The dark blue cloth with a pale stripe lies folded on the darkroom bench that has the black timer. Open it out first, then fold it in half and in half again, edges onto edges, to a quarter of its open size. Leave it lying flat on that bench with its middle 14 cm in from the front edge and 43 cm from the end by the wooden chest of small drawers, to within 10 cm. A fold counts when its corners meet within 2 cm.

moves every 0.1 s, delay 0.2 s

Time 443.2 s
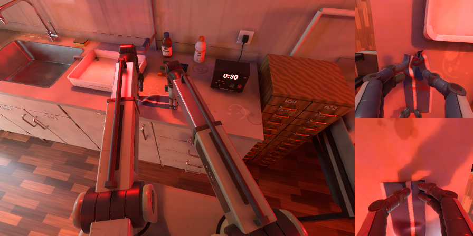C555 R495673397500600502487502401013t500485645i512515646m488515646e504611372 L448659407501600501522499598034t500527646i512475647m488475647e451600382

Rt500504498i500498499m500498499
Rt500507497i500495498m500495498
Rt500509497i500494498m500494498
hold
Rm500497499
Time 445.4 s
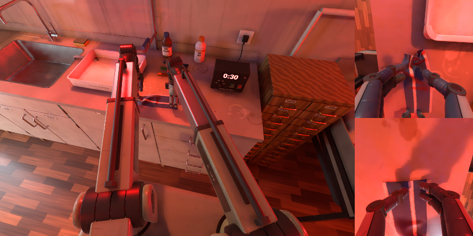C555 R495672398499600496487496401020t500481646i512519647m488518647e504610377 L448659407501600501522499598034t500527646i512475647m488475647e451600382

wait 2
R500500500
R500501500
hold
R501501500
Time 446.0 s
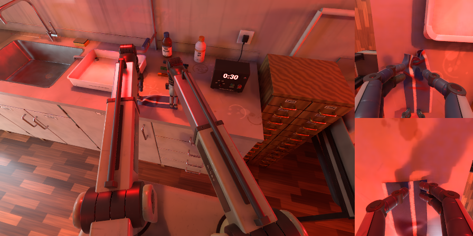C555 R495672398499600496487496401021t500481646i512519647m488518647e504610377 L448659407501600501522499598034t500527646i512475647m488475647e451600382

R501501500
R501501499
R500502499
hold
R501501500
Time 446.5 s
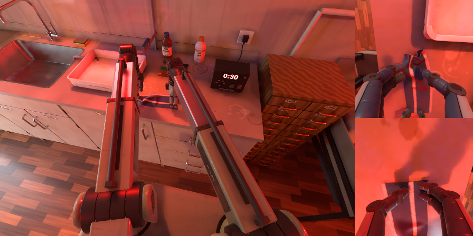C555 R495673398499600496488496401020t500481645i512519647m488518647e504611377 L448659407501600501522499598034t500527646i512475647m488475647e451600382

hold
Rt500499500
Rm500501499
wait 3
Rt500499501
Rm500500501
Ri500499500m500501501
Rt500503499i500497499m500498500
Rt500507498i500494498m500495498
Rt500509497i500493498m500493498
R500500499
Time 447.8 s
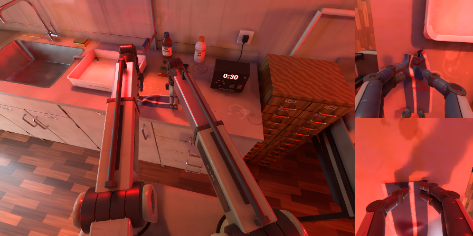C555 R495673399499600496488496401020t500481645i512518647m488519647e504611377 L448659408501600501522499598034t500527646i512475647m488475647e451600382

Ri500496499m500496499
R500500499t500503500i500497500
Rt500501500
R501501500t500500501m500499501
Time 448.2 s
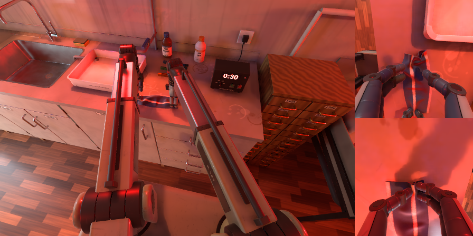C555 R495673398499600496487496401006t500489643i512512645m488513645e504611377 L448659407501600501522499598034t500527646i512475647m488475647e451600382

R501501500t500499501i500500501m500500501
Rt500498501i500501501m500501501
Rt500497501
Rt500497501
Rt500497502i500502501
Rt500496502i500503501m500503501
R500501500t500499501i500501501m500500501
Rt500503500i500498500m500497500
R500501500t500505498i500496499m500495499
Rt500505498i500496499
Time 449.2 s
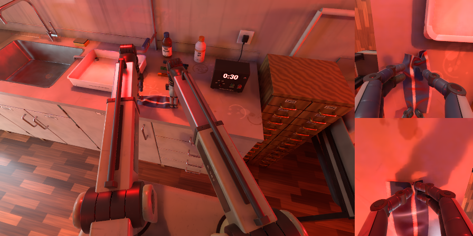C555 R495673398499600496487496401005t500489644i512511645m488512646e504611377 L448659408501600501522499598034t500527646i512475647m488475647e451600382

R501500500t500504499i500496499m500496499
R501500500
hold
R501501500t500503499i500496499m500497499
hold
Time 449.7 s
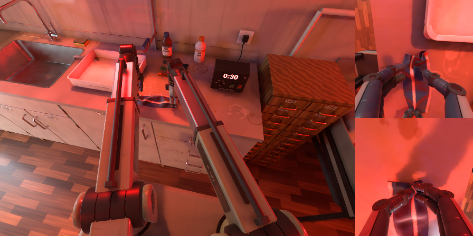C555 R495673398499600496488496401000t500493643i512508645m488508645e504611377 L448659408501600501522499598034t500527646i512475647m488475647e451600382

hold
hold
Ri500496499
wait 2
R500498500
R500496500
R500494500
R501492500500499500500i500496499
R501490501t500504499
R501489502
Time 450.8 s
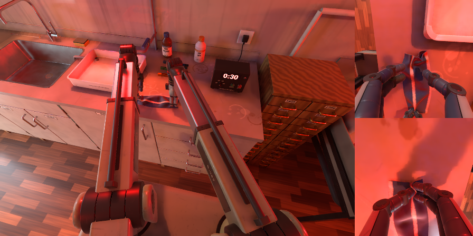C555 R495673398499600496487496401000t500494643i512507645m488507645e504611377 L448659407501600500522499598034t500527646i512475647m488475647e451600382

R501489502
R501489501m500497499
R501489501i500495498
R501490501t500504498
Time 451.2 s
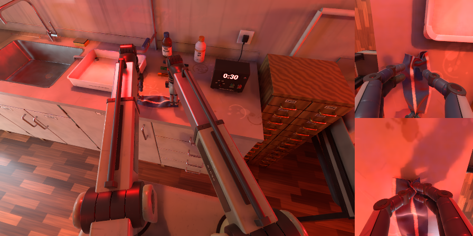C555 R495669399499600496488496401000t500494644i512507646m488507645e504608378 L448659407501600501522499598034t500527646i512475647m488475647e451600382

R501492501
R501493501
hold
hold
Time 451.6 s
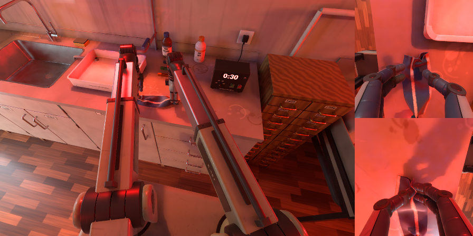C555 R496666399499600496488496401000t500494644i512507646m488507645e505605378 L448659407501600501522499598034t500527646i512475647m488475647e451600382

hold
R500496500
R500493501
R500490503501500500500
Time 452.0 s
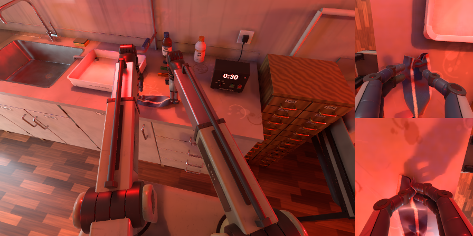C555 R496665400499600496488496401000t500494643i512507646m488507645e505604378 L448659407501600501522499598034t500527646i512475647m488475647e451600382

R500488504
R500487505501501500500
R500486505501501500500
R500485505
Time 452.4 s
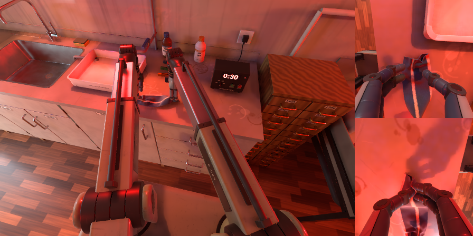C555 R496662401499600497488497401000t500494643i512507646m488507645e504602379 L448659407501600501522499598034t500527646i512475647m488475647e451600382

R500484505501500500500
R500484505501500500500
R500486504501501500500
R500488503501501500500
